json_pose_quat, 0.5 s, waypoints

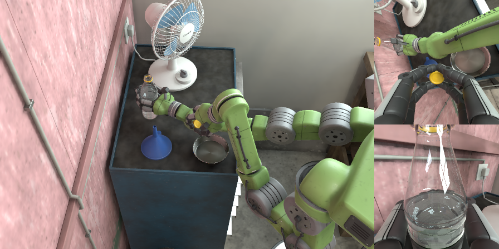R 850 183 100, 96 29 0, 29 -96 0, 0, tips 18 -7 143, 18 4 141, -18 5 141, -18 -5 141. L 539 170 189, 54 -3 -84, -81 -29 -51, 0, tips 20 6 144, 18 -7 144, -18 -8 144, -18 9 145. Camera -45 747 1215, 46 -42 -78, -67 -75 1
{"right": {"position": [0.850, 0.183, 0.100], "rotation": [0.103, -0.700, -0.102, -0.699], "gripper": 0.000, "thumb": [0.018, -0.007, 0.143], "index": [0.018, 0.004, 0.141], "middle": [-0.018, 0.005, 0.141], "ring": [-0.018, -0.005, 0.141]}, "left": {"position": [0.539, 0.170, 0.189], "rotation": [0.157, -0.766, 0.577, -0.236], "gripper": 0.000, "thumb": [0.020, 0.006, 0.144], "index": [0.018, -0.007, 0.144], "middle": [-0.018, -0.008, 0.144], "ring": [-0.018, 0.009, 0.145]}}

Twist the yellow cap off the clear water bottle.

{"right": {"position": [0.850, 0.184, 0.101], "rotation": [0.103, -0.703, -0.103, -0.697], "thumb": [0.018, 0.024, 0.118], "index": [0.018, -0.019, 0.131], "middle": [-0.018, -0.027, 0.121], "ring": [-0.018, 0.028, 0.120]}, "left": {"position": [0.541, 0.170, 0.189], "thumb": [0.019, -0.003, 0.139], "index": [0.018, 0.009, 0.136], "middle": [-0.018, 0.009, 0.136], "ring": [-0.018, -0.009, 0.136]}}
